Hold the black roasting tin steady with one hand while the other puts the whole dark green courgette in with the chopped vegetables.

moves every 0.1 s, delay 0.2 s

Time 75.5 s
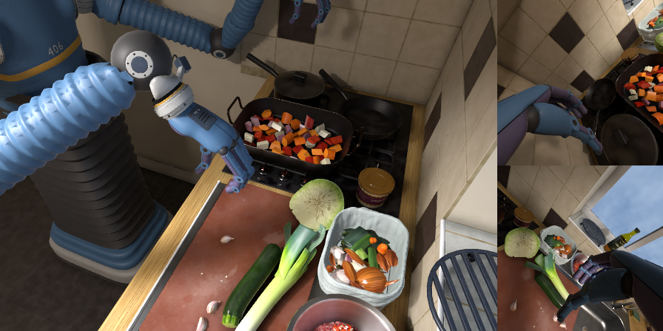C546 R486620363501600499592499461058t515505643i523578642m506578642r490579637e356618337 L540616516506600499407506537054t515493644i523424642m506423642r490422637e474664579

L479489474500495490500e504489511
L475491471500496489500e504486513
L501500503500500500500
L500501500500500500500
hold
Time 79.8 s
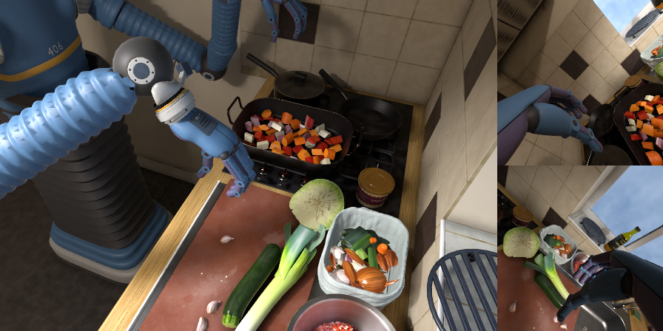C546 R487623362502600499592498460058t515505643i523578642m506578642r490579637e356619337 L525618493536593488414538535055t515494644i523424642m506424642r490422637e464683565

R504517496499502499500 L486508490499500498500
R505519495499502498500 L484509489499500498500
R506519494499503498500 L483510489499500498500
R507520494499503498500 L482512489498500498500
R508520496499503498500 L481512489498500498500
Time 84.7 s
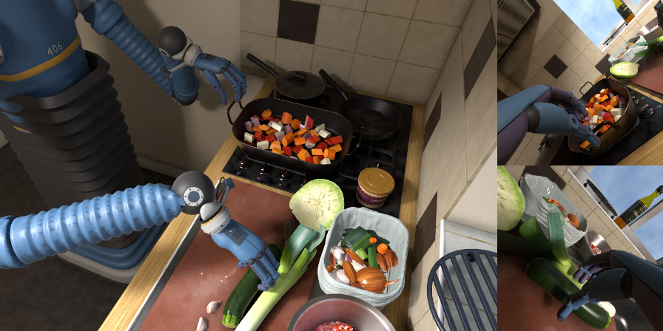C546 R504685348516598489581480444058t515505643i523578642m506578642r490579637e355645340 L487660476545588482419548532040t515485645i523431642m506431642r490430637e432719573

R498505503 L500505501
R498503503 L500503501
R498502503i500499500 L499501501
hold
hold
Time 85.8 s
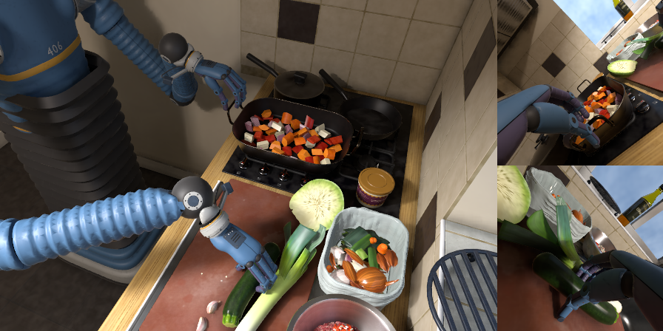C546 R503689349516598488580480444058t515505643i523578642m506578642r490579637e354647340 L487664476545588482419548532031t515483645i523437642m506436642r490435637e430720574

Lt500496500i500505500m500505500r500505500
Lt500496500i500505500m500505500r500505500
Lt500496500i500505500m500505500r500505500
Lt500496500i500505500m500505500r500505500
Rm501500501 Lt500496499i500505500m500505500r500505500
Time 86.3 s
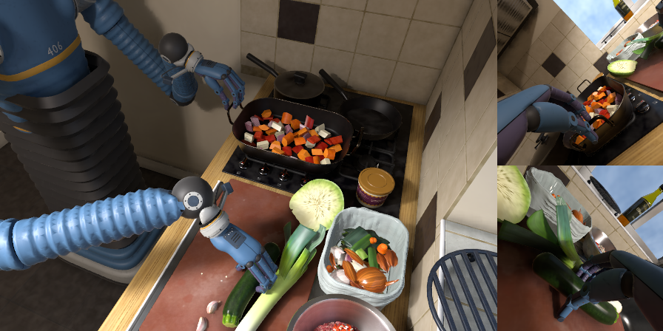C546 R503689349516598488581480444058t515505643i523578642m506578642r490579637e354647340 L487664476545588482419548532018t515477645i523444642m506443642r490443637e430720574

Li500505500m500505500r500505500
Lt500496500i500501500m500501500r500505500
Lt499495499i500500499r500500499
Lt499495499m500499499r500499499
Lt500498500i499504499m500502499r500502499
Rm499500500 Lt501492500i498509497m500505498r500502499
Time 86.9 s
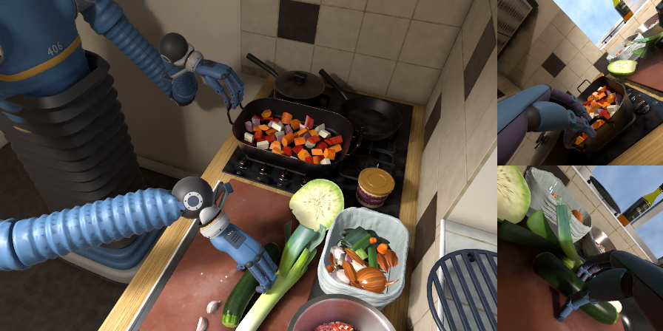C546 R503689349516598488580480444058t515505643i523578642m507578642r490579637e354647340 L487664476545588482419548532007t515470644i523448642m506447643r490448638e430720574

Lt501484499i498513495m500508497r500504499
Lt501480499i498512495
Lt502480498i497513495m500508497
Lr500504498
hold
Li498513494
Rt500502500i500498500r500498500
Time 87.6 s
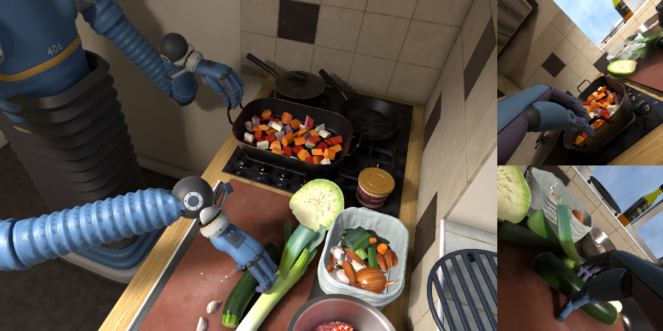C546 R503689349516598488581480444058t515505643i523578642m506578642r490579637e354647340 L487664476545588482419548532004t515468644i523450643m506449643r489448637e430720574

Rt500505501i500495500r500495500
Ri500495500r500499500
Rt499505501i500500499r500501500
Ri500502500
Rt500503500
Rt500503500 Lr501503499
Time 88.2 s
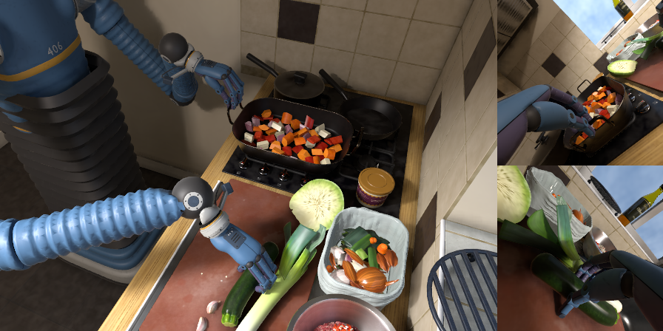C546 R503689349516598488581480444051t515511645i523576642m506578642r490578637e354647340 L487664476545588482419548532004t515468644i524450643m506449643r489448637e430720574

Rt500501500i500498500m500499500r500499500
Rt500504500i500496499m500498499
Rt500505500i500495499m500497499
Rm500497499r500499500
Rt500507501i499495500m500496500
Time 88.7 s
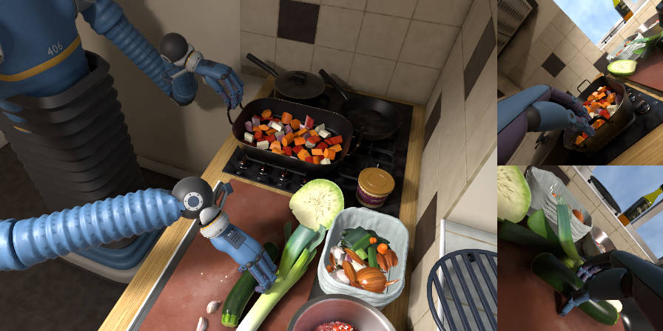C546 R503689349516598489581480444047t515513644i523575642m506576642r490577637e354647340 L487664476545588482419548532004t515468644i524450643m506449643r490448637e430720574

Rt500508501i499494499r500499500
Rt501509501i499493499m500496500r500498500
Rt501510501i500492499m500495499
Rt501511501i499491499
R499497502
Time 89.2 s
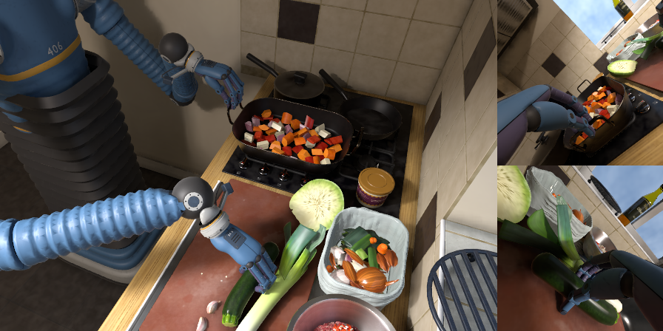C546 R503689349516598489581480444044t515515645i523574642m506575642r490577638e354647340 L487664476545588482419548532004t515468644i524450643m506449643r490448637e430720574

R499495502t500512500i499490497m500494498r500497499
R499492502t500513500i499489497
R499488502t501515500m500493498
R499486502 Lt503480498r500502499
R499484502t501517500i499488497
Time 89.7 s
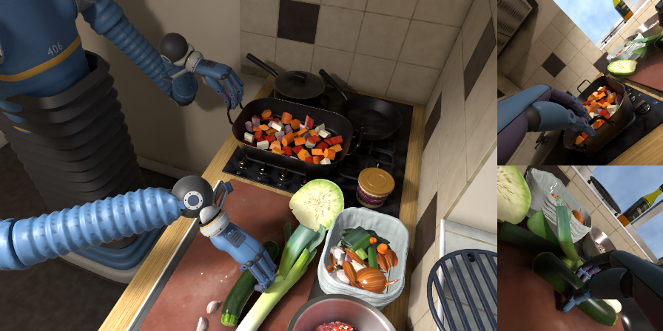C546 R503687350516598489581480444042t514516645i523573642m506574642r490575637e354646340 L487664476545588482419548532004t515468644i524450643m506449643r490448637e430720574

R499484502t501518501i499487497m500493498r500498500
R499484502t501519501i499486497
R499488502t501520500i499486496m500492497
R499491501t501520499i499485496m500491497r500497500
hold
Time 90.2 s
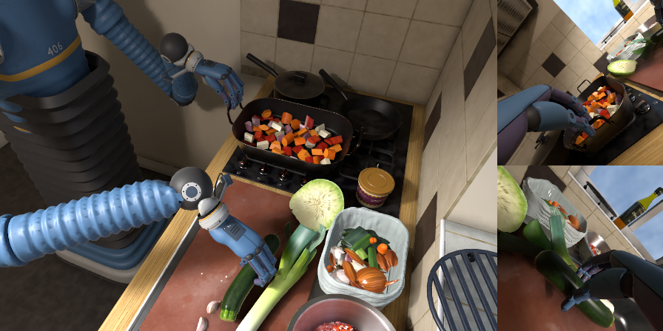C546 R503681350516598489581480444039t515519646i523573643m506574643r490574637e355644339 L487664476545588482419548532004t515468644i524450643m506449643r490448637e430720574

hold
R499497502
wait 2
R499496502
R499495502
R499493502
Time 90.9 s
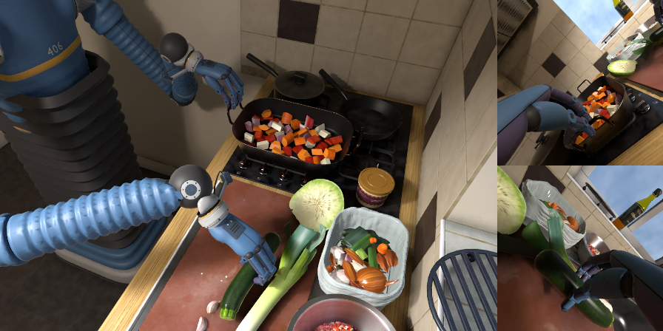C546 R503681350516598489581481444040t515519645i523573643m506574643r490574638e354644339 L487664476545588482419548532004t515468644i524450643m506449643r490448637e430720574

R498491502
R498489502
R498488502 Lt503480498m499508496r500501500
R498487503
R498486504
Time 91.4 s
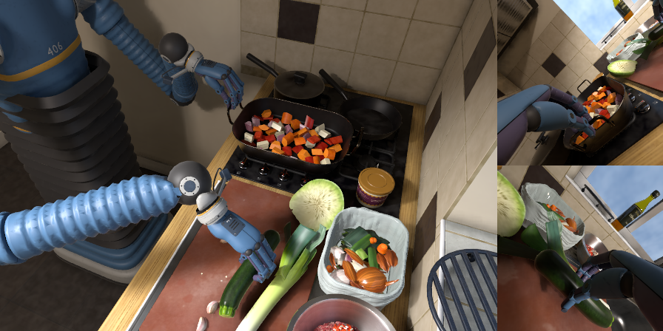C546 R502677350516598489581480444040t515519645i523573643m506574643r490574638e354642339 L487664476545588482419548532004t516468644i524450643m506449643r490448638e430720574

R498484505
R499482507
R499482508
R500482510499501500500
R500482511499503501500
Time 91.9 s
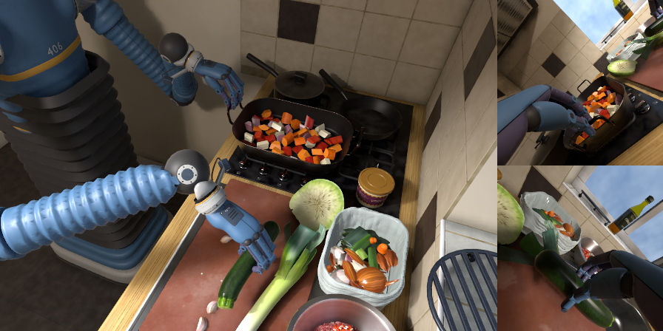C546 R502671352516598489581480444040t515519645i523573643m506574643r490574638e355640339 L487664476545588482419548532003t516468644i524450643m506449643r490448638e430720574

R501482513500505501500
R503483515500506501500
R504483516500507501500
R504483518500507501500e521500510
R504483520500508501500
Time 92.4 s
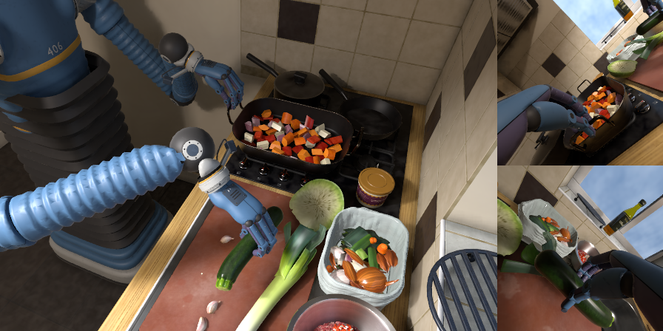C546 R503663359514598487575482437040t515519645i523573643m506574643r490574638e362637341 L487664476545588482419548532003t516468644i524450643m506449643r490448638e430720574

R504486522500508501500
R505485523500508501500
R506487524500508501500
R508487525500508501500
R509488526500508502500
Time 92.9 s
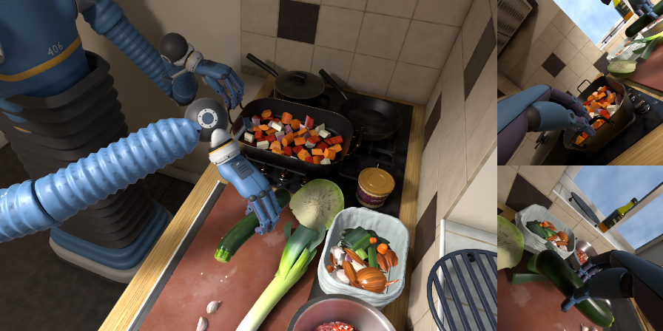C546 R506657369510599487566483426040t515519645i523573643m506574643r490574638e373636347 L487664476545588482419548532003t516468644i524450643m506449643r490448638e430720574

R508489526500508502500e527489516
R507490527500509501500e524482514
R507492528500509501500e525477515
R508493529500509501500e524478516
R508494529500509501500e525478518
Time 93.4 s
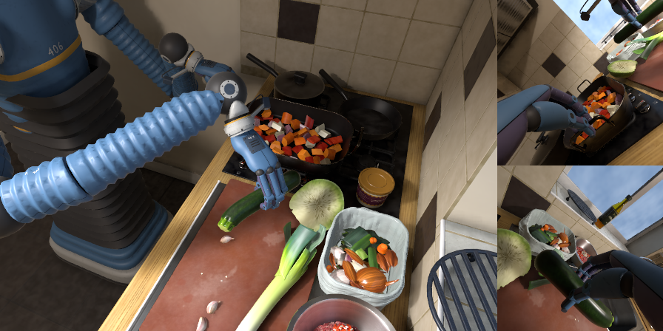C546 R510653381506599486555485418040t515519645i523573643m506574643r490574638e383631352 L487664476545588482419548532003t516468645i524450643m506449643r490448638e430720574

R508493529500509501500t500521500i499484496e526478520
R507492529500509501500e524477520
R508494529501509501500e523478521
R509495529501509501500e526479525
R508496529501509501500e524480525
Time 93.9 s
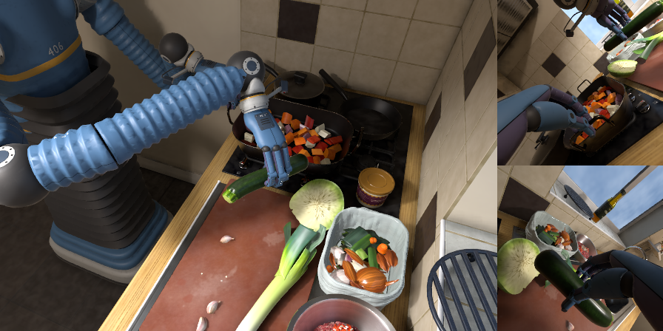C546 R515651397502599487539487409039t514519646i524573643m506574643r490574638e398616363 L487664476545588482419548532003t516468645i524450643m506449643r490448638e430720574

R507496529501508501500e524482526
R507496529500508501500e523482527
R508497528500509501500e522481528 L499499501e500500503
R508497527501509501500e521482529 Le500499504
R508495526501509501500e519481529 Le499498502
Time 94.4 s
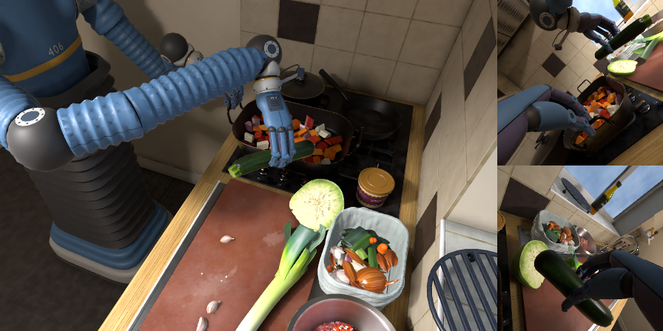C546 R519652412498599488524489404039t514519646i524573643m506574643r490574638e409606376 L487664476545588482419548532003t516467645i524449643m506449643r490447638e431720574

R507500526501508501500e519484530
R507500525501508501500e518486530
R506500524501508501500e516488529
R506500524501508500500e516488530
R506501522501507500500e516490530
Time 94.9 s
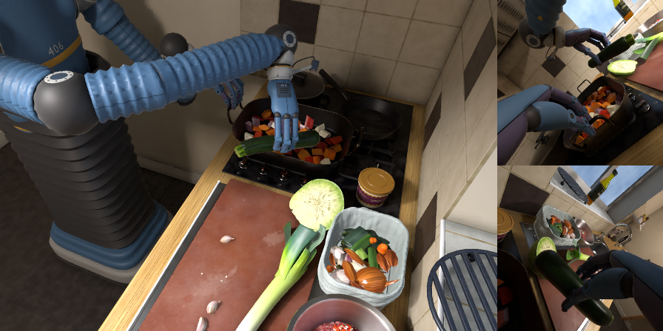C546 R524652425495599491509491401039t514519646i524573643m506574643r490574638e418596390 L488664476545588482419548532003t516468645i524450643m506449643r490448638e430720574

R507499521500507500500e515491531
R507498520500507500500e513495529
R506500520501507500500t502520499m500490496e514502528
R506499518501507500500e512507525
R505501516501506501500
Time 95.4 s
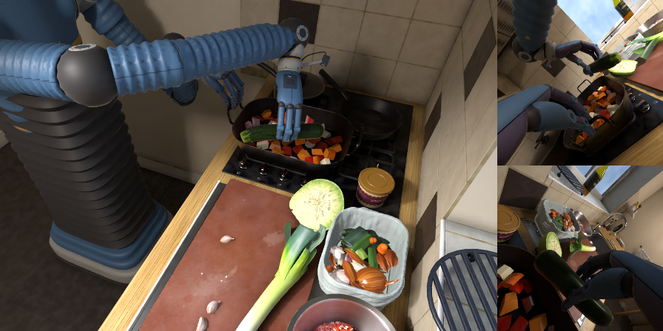C546 R528654437493600493496493400039t514519646i524573643m506574643r490574638e424592403 L488664476545588482419548532003t516468645i524450643m506449643r490448638e430720574

R505501515501505500500
R505501515501505500500
R504501514500505500500
R503503513500505500500
R502503510500504500500
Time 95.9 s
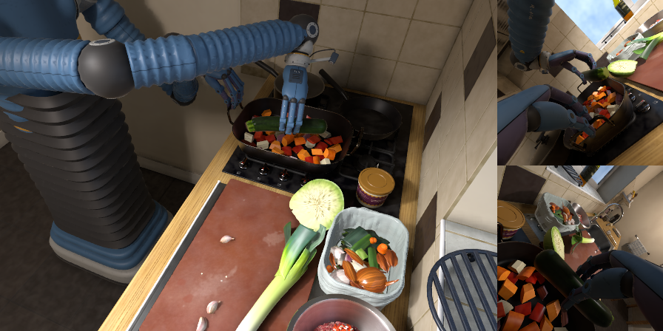C546 R531655445492600495485494401039t515519645i524573643m506574642r490574638e429595414 L488664476545588482419548532003t516468645i524450643m506449643r490447638e430720574

R501504508501504500500
R500504506501504500500
R500505506
R500504504500501500500
R500503501500501500500
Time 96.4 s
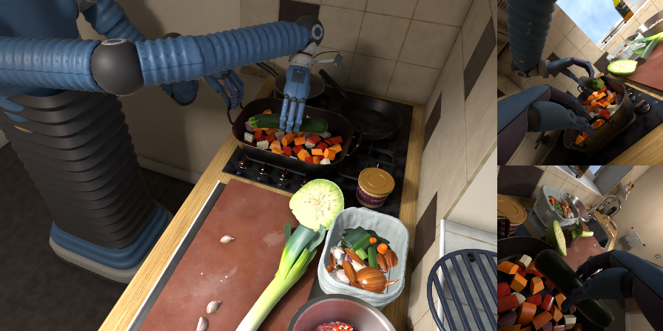C546 R533659450492600497479495402039t515519645i524573643m506574642r490574638e431599420 L488664476545588482419548532003t516468645i524450643m506449643r490447638e430720574

R499501499
hold
hold
hold
Lt501480497r500501500
hold
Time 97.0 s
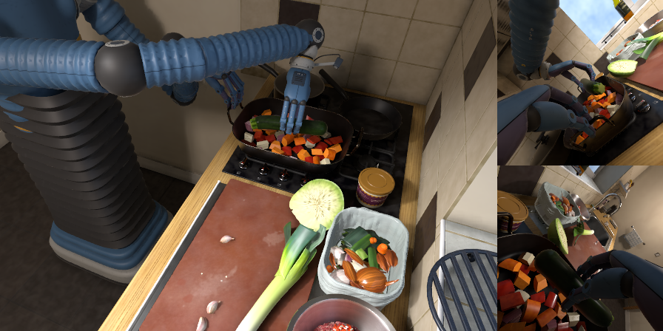C546 R533661450492600497478495403039t515519645i524573643m506574642r490574638e432600420 L488664476545588482419548532003t516468645i524450643m506449643r490447638e430720574

R497498498
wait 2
R499497499
hold
R498497499
R498498500
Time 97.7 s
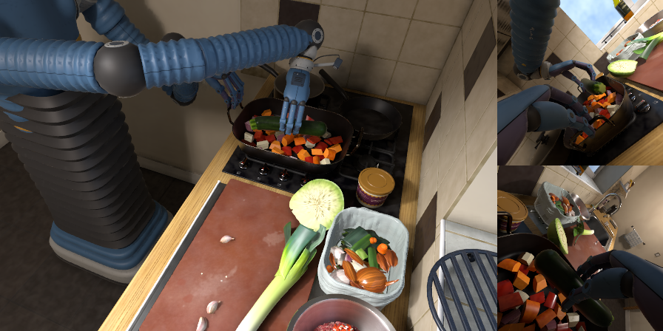C546 R533661450492600497478495403039t515519645i524573643m506574642r490574638e432600420 L488664476545588482419548532004t515468644i524450643m506449643r490447638e430720574

Re502498507
R498501500
R498502500
R498506500500500501500
R499507500
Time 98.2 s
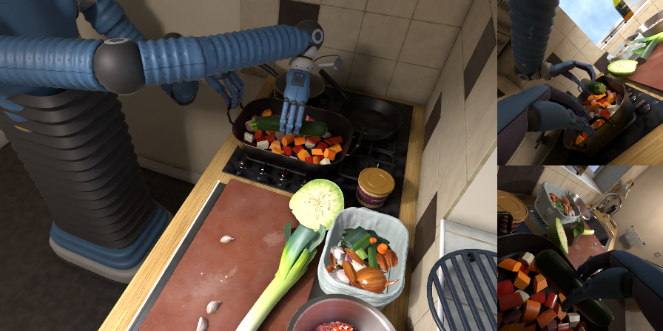C546 R533662450492600497478495403039t515519645i524573643m506574642r490574638e432598420 L488664476545588482419548532004t515468644i524450643m506449643r490447638e430720574

R499508500500501501500
R498508500
R498509499500500501500
R498510499
R498510499501500501500
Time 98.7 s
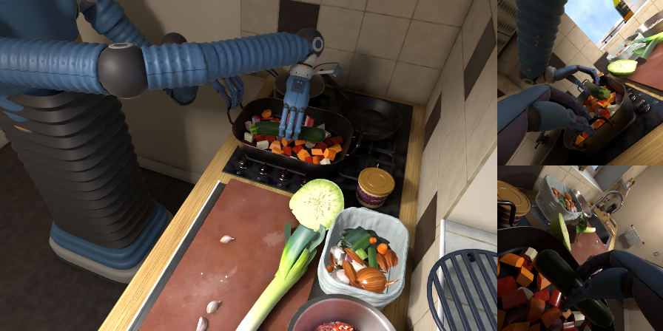C546 R533668450490599497477495403039t515519645i524573643m506574642r490574638e432602421 L488664476545588482419548532004t515468644i524450643m506449643r490447638e430720574

R498509500
R498508500
R498508500500500501500
R499506499
R499504500
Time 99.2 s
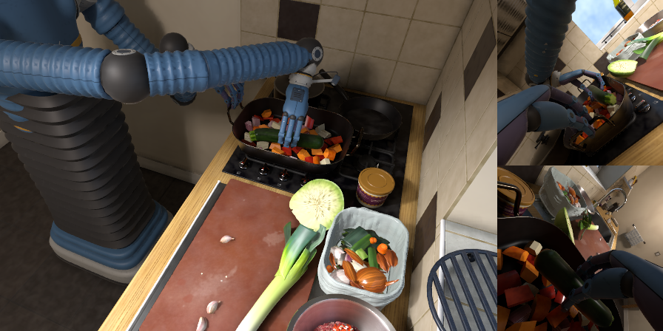C546 R533674450489599498477495403039t515519645i524573643m506574642r490574638e433605422 L488664476545588482419548532004t515468644i524450643m506449643r490447638e430720574

R499502500500501500500 Lt503480498i496514493r500502500
R499501500
R498500500
R498498499 Li498513494r500503499
hold
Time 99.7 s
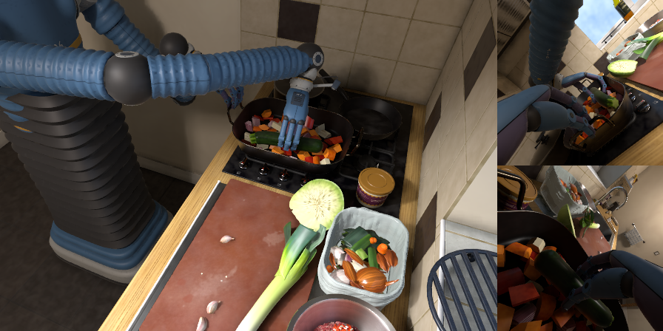C546 R533677450488599498476495403039t515519645i524573643m506574642r490574638e433607423 L488664476545588482419548532004t516468644i522450643m506449643r490448639e430720574

hold
R500499499
R501499499
R501500498
R501501498t502515500i498488497m499493497r501498500
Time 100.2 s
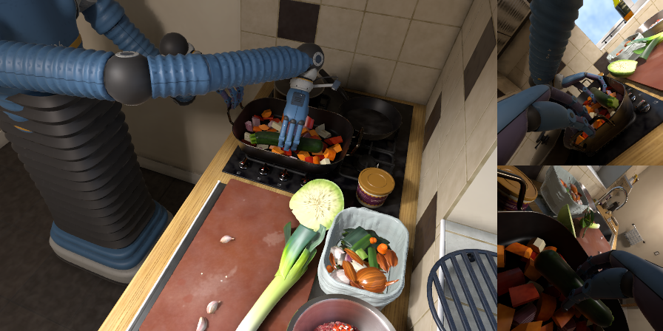C546 R533677450488599498476495403039t515519645i524573643m506574642r490574638e434608424 L488664476545588482419548532004t516468644i524450643m506449643r490448639e430720574

Rt501505500i499496499m500498499r500499500
Rt500499500i500501500m500501500r500501500
hold
Ri501501500m500501500r500501500
Rt500501500m500501500r500501500
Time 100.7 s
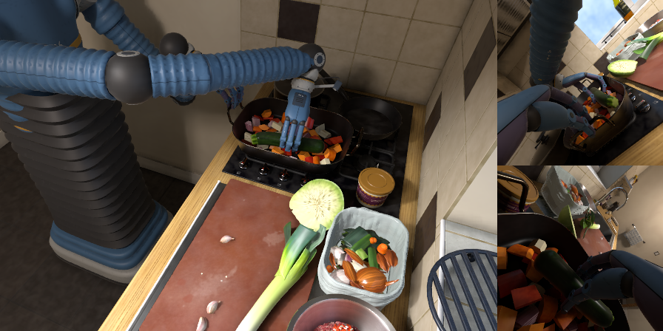C546 R534677450488599498476495403044t514515645i523574643m506575642r490575638e434608425 L488664476545588482419548532004t516468644i524450643m506449643r490448639e430720574

Rt501499500i500503500m500503500r500503500
Rt501492500i500506500m500506500r500507500
Rt501486499i499509500m500508500r500509500
Rt501485498i499506500
Rt500492498i499502500m500502500r500502500 Lt502480498r500504499
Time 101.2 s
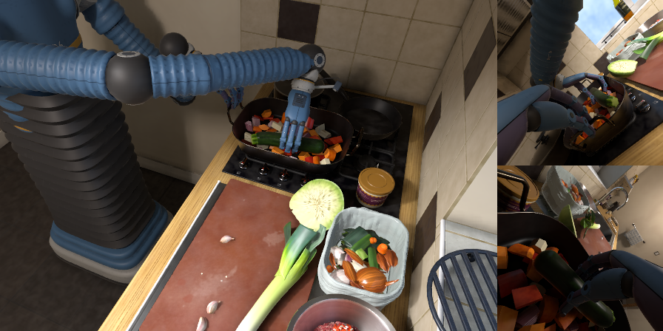C546 R534678450488599498476495403059t515507645i524581643m506581642r490582638e434608425 L488664476545588482419548532004t516468644i524450643m506449643r490448639e430720574

Rt500499499i500499500r500499500
Rm500498500r500498500
hold
hold
hold
R498496499
